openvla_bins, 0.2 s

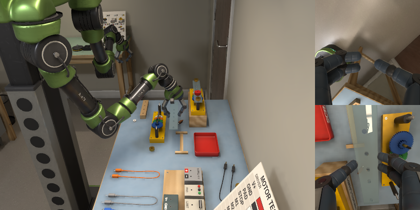R 81 42 1355, 3 86 51, -100 0 7, 36, tips 0 -27 145, 12 26 147, -12 26 147. L -229 -297 1906, 5 86 51, 88 -28 38, 22, tips 0 20 130, 12 -19 130, -12 -19 131. Base. Camera 851, -5 -86 -51

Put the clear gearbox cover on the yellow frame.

125 124 134 128 128 129 43 128 128 128 128 128 128 128 128 128 128 128 128 128 128 128 45 128 128 128 128 128 128 128 128 128 128 128 128
